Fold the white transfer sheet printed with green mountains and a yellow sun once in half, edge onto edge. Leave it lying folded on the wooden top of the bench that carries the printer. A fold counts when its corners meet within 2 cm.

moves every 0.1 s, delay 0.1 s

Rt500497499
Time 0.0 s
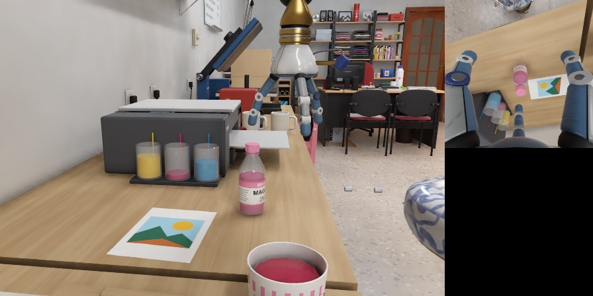C513 R533529429500600499421500439142t500418647i571541647m429541647e609439419

Rt500484491
Rt500473482
Rt500475482
hold
hold
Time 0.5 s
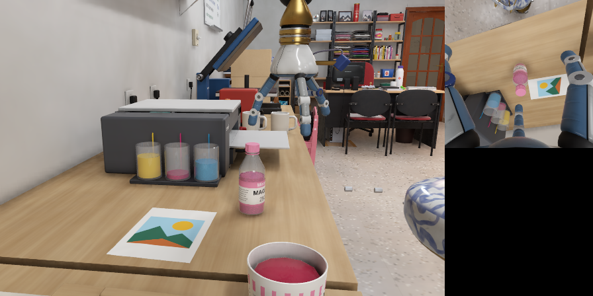C513 R533529429500600499421500439142t500391629i571541647m429541647e609439419

hold
hold
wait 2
R488501495500505500500
R474503489500511500500
R460509484500515500500
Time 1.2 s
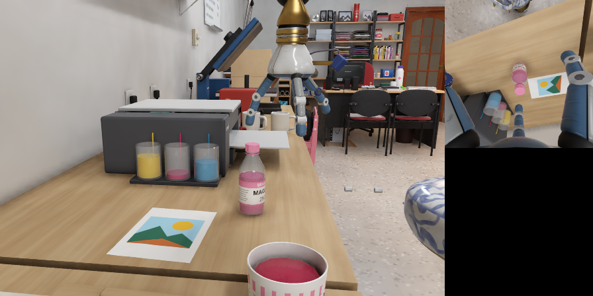C513 R530529428500600499418500443142t500388626i571541647m429541647e608439419

R454514482500518500500
R452518481500520501500
R453521480500521501500
R454525481500521501500
R454528481500520501500
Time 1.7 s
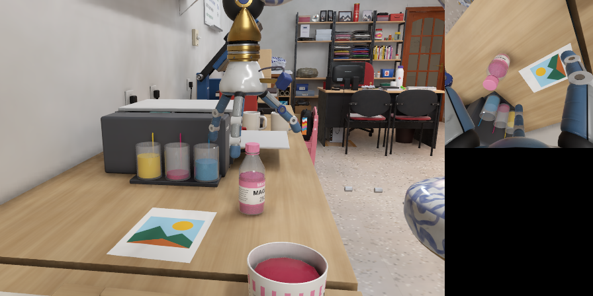C513 R509537420501600499404501471142t500388626i571541647m429541647e586451417

R456531482501520502500
R460533484501520502500
R466534486500519501500
R473533490500516501500
R484527493500512501500
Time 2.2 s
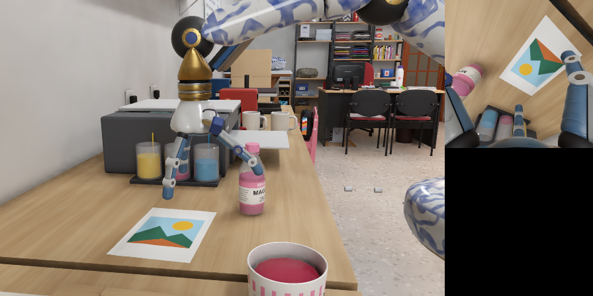C513 R486555410501600500400501510142t500388626i571541647m429541647e566473412

R492520497500508502500
R497511499500504502500
R499504500
hold
hold
